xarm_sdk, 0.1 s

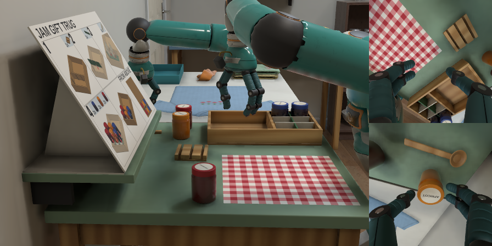R 737 -228 70, 7 -18 -98, 92 39 0, 58, tips 0 -38 146, 12 37 147, -12 37 146. L 449 26 136, 0 0 -100, 70 -71 0, 58, tips 0 38 145, 12 -37 146, -12 -37 147. Base. Camera 508 1115 427, 6 -95 -29, -100 -6 -1
right.set_servo_cartesian([736.5, -227.9, 69.6, -179.8, 11.4, 113.0])
right.set_gripper_position(389)
right.move_thumb(0.0, -37.9, 145.7)
right.move_index(11.5, 37.0, 146.6)
right.move_middle(-11.5, 36.9, 146.4)
left.set_servo_cartesian([448.6, 25.6, 136.2, 180.0, -0.3, 44.5])
left.set_gripper_position(392)
left.move_thumb(0.0, 38.2, 145.3)
left.move_index(11.5, -37.0, 146.5)
left.move_middle(-11.5, -37.0, 146.7)
base.move(0.0, 0.0, 0.0)

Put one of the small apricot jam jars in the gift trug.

right.set_servo_cartesian([736.7, -227.1, 69.5, -179.9, 11.4, 113.0])
right.set_gripper_position(393)
right.move_thumb(0.0, -38.2, 145.7)
right.move_index(11.5, 36.6, 146.6)
right.move_middle(-11.5, 36.5, 146.4)
left.set_servo_cartesian([448.5, 25.6, 136.7, 180.0, -0.3, 44.5])
left.move_thumb(0.0, 37.6, 145.5)
left.move_index(11.5, -36.4, 147.1)
left.move_middle(-11.5, -36.4, 146.9)
base.move(-0.2, 0.0, 0.0)
